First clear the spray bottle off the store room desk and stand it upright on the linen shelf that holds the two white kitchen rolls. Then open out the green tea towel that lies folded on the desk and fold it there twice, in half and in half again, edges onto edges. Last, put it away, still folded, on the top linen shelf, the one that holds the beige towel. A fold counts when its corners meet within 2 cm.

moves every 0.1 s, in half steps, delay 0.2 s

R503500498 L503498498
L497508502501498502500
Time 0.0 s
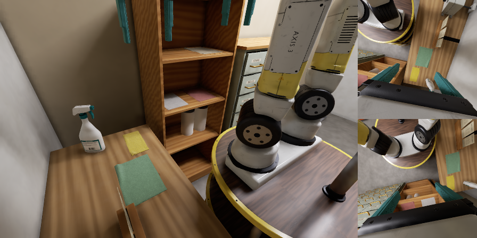C532 R552505429500600500414500449110e630469404 L477514374500600500414500449110e555470342

L487526510502492506500
R502498499 L474548519506486511500
L462566526509482516500
L454576532510478517500
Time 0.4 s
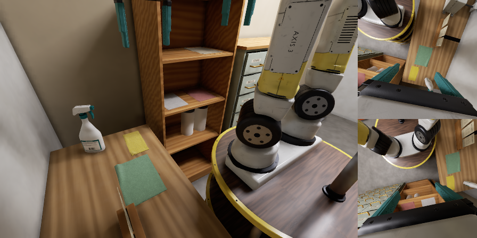C532 R552505429500600500414500449110e630469404 L473520377496600502417497444110e556470342

L451582534510478520500
L451584534510478520500
L451582534510478520500
L449580535510476520500
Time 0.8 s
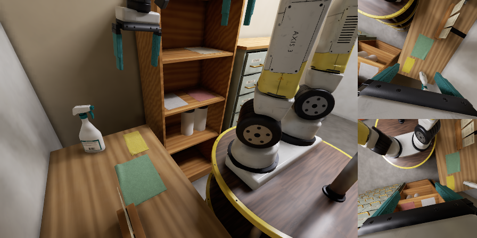C532 R552505429500600500414500449110e630469404 L462538384482598507428491431110e555470343

L451580534513476520500
L449582532513478520500
L448580531510478520500
L448580531510476520500
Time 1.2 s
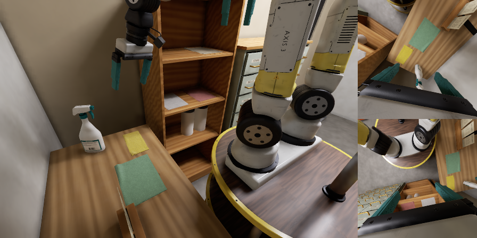C532 R552505429500600500414500449110e630469404 L451557392467594510443488419110e549470346

L449580532510476520500
L449580532510478520500
L448580531510478520500
L453576530511478519500
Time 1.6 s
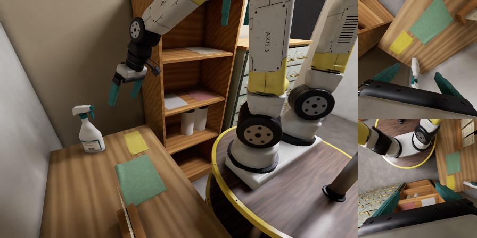C532 R552505429500600500414500449110e630469404 L439575399452587508461487409110e536472352

L459570528511480519500
L463566527509482518500
L463564527507482517500
L463566527507480517500
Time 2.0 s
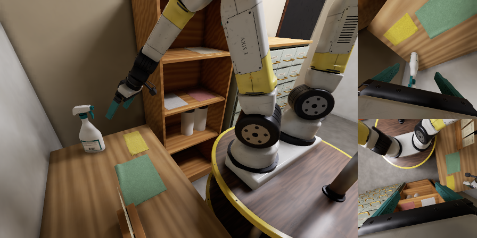C532 R552505429500600500414500449110e630469404 L429592405440580506477490403110e522477362

L457570529509480518500
L451572531510480520500
L451570531511478519500
L454564529511480519500
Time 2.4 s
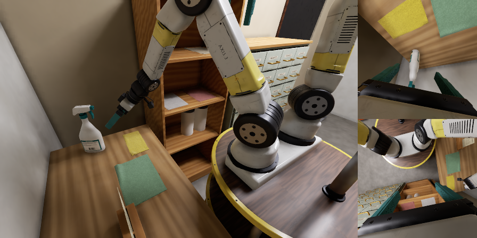C532 R552505429500600500414500449110e630469404 L419608412431572500493494400110e507488377

L467546519506486515500
L480528513503490510500
L490512507
L497502502502500503500
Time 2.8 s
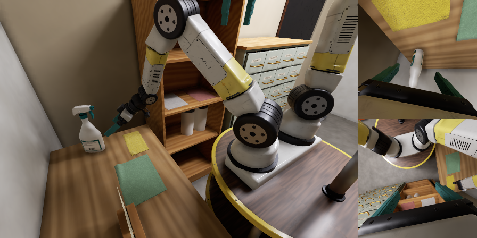C532 R552505429500600500414500449110e631469404 L411619416424565495506499400110e496500386

L502498499
hold
hold
hold
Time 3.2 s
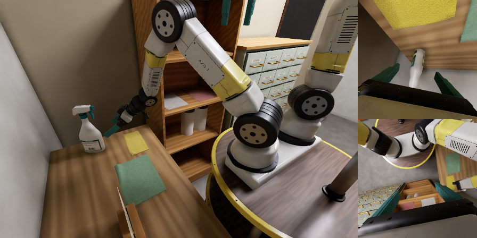C532 R552505429500600500414500449110e630469404 L411619417423564496506500400110e495501386

hold
L504496499
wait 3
L488504497
L472512496
L458520494
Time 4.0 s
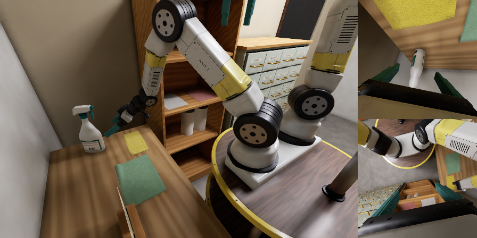C532 R552505429500600500414500449110e630469404 L411619417423564496506500400110e495501386

L446524495
L442528496500498500500
L443530497
L442528496
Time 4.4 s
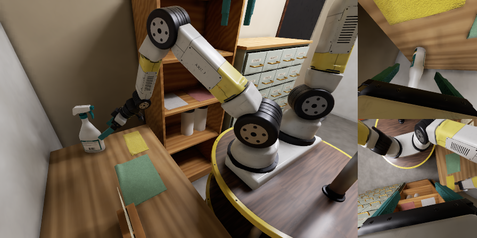C532 R552505429500600500414500449110e630469404 L400625416424564495506500400110e489509387

L442526496
L453520497
L470514497
L488506497
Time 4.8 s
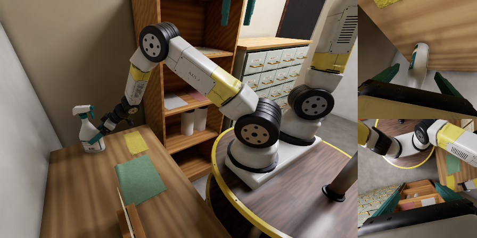C532 R552505429500600500414500449110e631469404 L387632415424564495507500400110e482518389

L499500498
hold
L503496500500500500460
L503496500500500500460
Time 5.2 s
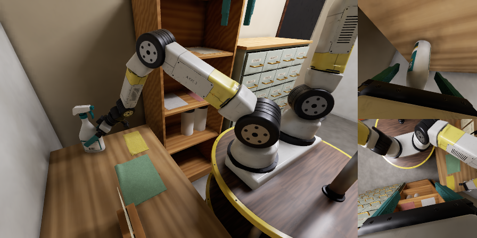C532 R552505429500600500414500449110e631469404 L384633415424564495507500400110e481520388

L502496499498500501460
hold
hold
L503498500500500500460
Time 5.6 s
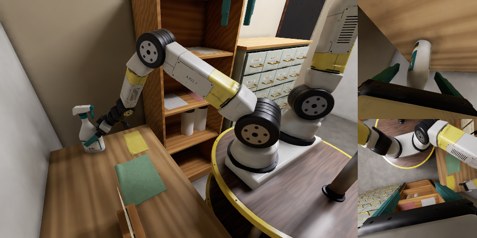C532 R552505429500600500414500449110e631469404 L383633415424564494507499400109e481520389

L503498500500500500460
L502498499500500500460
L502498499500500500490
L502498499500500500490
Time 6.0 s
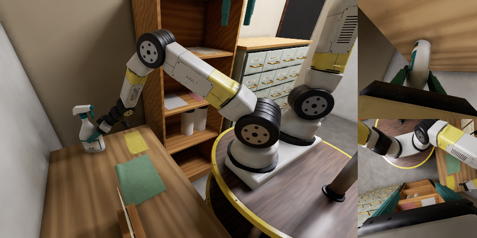C532 R552505429500600500414500449110e630469404 L383633415424564494507499400056e481520389

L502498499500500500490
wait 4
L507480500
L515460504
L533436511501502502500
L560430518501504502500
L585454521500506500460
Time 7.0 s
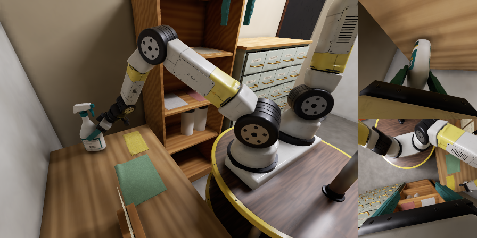C532 R552505429500600500414500449110e631469404 L387626416424565496505500400059e485513388

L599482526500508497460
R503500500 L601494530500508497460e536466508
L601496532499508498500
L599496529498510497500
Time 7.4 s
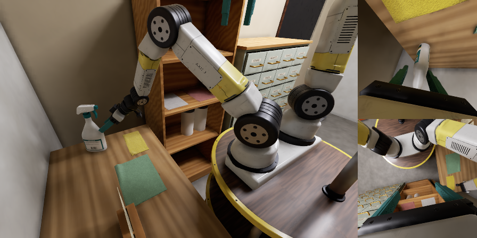C532 R552505429500600500414500449110e630469404 L407619422424565500500500400059e494502387

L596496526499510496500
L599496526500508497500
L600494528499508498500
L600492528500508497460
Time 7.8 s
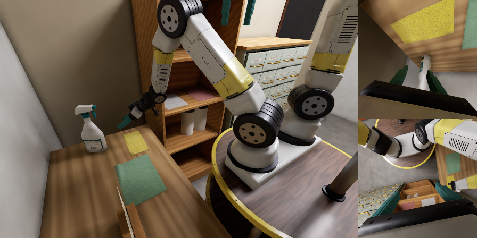C532 R552505429500600500414500449110e631469404 L428619428425566505493500400041e501496388

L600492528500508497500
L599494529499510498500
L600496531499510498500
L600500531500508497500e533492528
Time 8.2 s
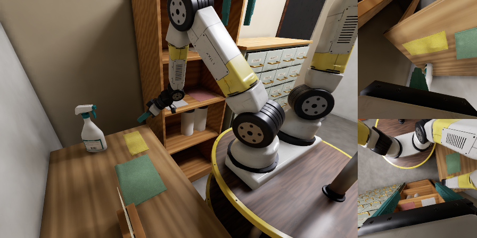C532 R553505429500600500414500449110e630469404 L450617435427567511485500401000e508492390

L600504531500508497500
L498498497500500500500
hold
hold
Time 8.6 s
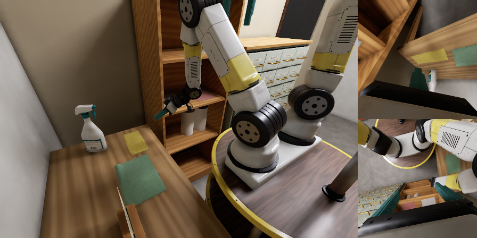C532 R553505429500600500414500449110e630469404 L464617439428568513482500402000e513491393

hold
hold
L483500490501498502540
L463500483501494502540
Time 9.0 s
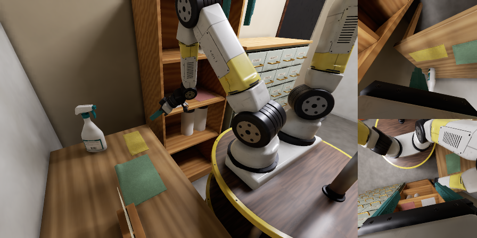C532 R553505429500600500414500449110e631469404 L461617438428568513482500402000e512491392

L440500472500490503540
L422500465500488503540
L411502461500488503540
L408502456500488503540
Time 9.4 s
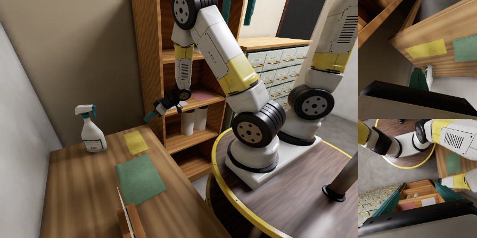C532 R553505429500600500414500449110e631469404 L448618433426567508489500401021e508492390

L408500456501488504540
L412500458501486504540
L415500459501486504530
L420498462502488503500
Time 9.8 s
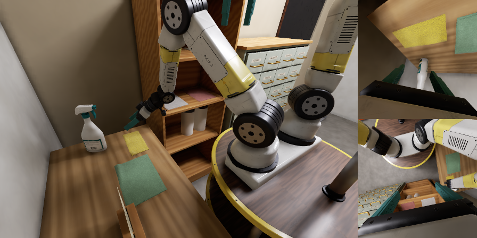C532 R553505429500600500414500449110e631469404 L427619424424565500499500400100e501496387

L439498471501492502500
L461500481500496503500
L483498490
L498498497500498500500
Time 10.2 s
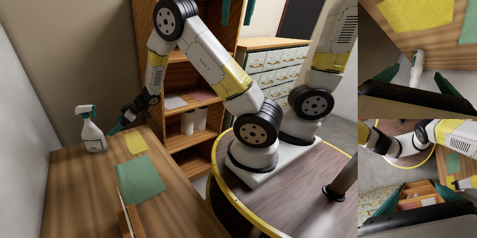C532 R552505429500600500414500449110e631469404 L413619417423564496506500400110e496500386

hold
hold
L489506498
L472516499
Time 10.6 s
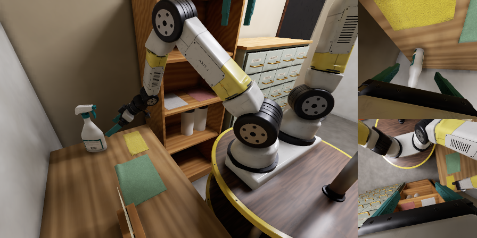C532 R552505429500600500414500449110e631469404 L412619417423564495507500400110e496500386

L456524495500502500500
L446526495
L442530496
L442534498e468548514
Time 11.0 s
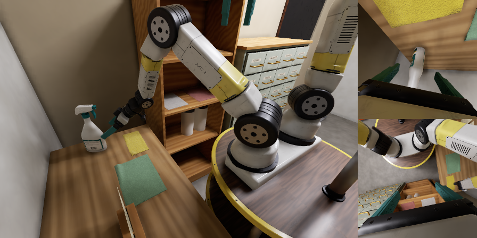C532 R552505429500600500414500449110e631469404 L403624416423564495506500400110e490506386

L443532497e470548513
L446528498e472546509
L456522495e476538505
L470514497e484528502
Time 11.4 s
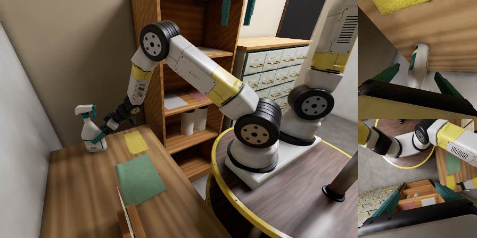C532 R552505429500600500414500449110e631469404 L389632416423564495506500400110e484516389

L484504499e491516502
Le497506502
hold
L504496499500502500460
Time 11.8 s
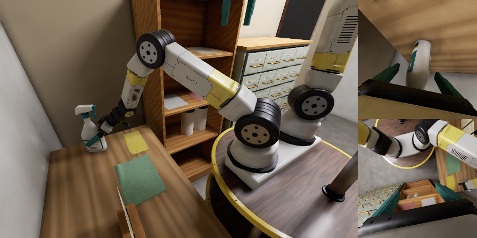C532 R552505429500600500414500449110e631469404 L385634416423564495506500400110e481520389

L502498499500502500460
L502498499500500500460
hold
L503496500501500502460
